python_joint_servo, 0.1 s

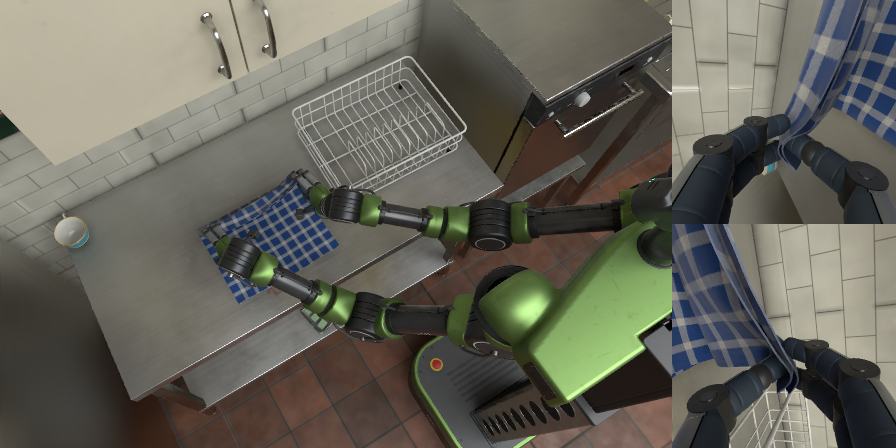R joints -51 56 44 -21 -71 46, 698 349 1059, 95 17 -26, 27 -4 96, 0, tips 0 -4 145, 12 7 147, -12 3 146. L joints 41 36 88 12 -102 -26, 671 616 1060, 88 16 -44, -43 -7 -90, 0, tips 0 8 145, 12 -4 147, -12 -4 146. Torso joints 608. Camera 12 596 2360, 36 -19 -91, -51 -86 -3
right.servo_j([-0.896, 0.972, 0.761, -0.365, -1.235, 0.807])
right.gripper.move(0.000)
right.move_thumb(0.000, -0.004, 0.145)
right.move_index(0.012, 0.007, 0.147)
right.move_middle(-0.012, 0.003, 0.146)
left.servo_j([0.710, 0.620, 1.537, 0.211, -1.782, -0.451])
left.gripper.move(0.000)
left.move_thumb(0.000, 0.008, 0.145)
left.move_index(0.012, -0.004, 0.147)
left.move_middle(-0.012, -0.004, 0.146)
torso.move(0.608)

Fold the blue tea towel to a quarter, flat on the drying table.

right.servo_j([-0.897, 0.972, 0.761, -0.366, -1.235, 0.809])
right.move_thumb(0.000, 0.018, 0.133)
right.move_index(0.012, -0.012, 0.139)
right.move_middle(-0.012, -0.014, 0.138)
left.move_thumb(0.000, -0.013, 0.134)
left.move_index(0.012, 0.014, 0.138)
left.move_middle(-0.012, 0.012, 0.139)
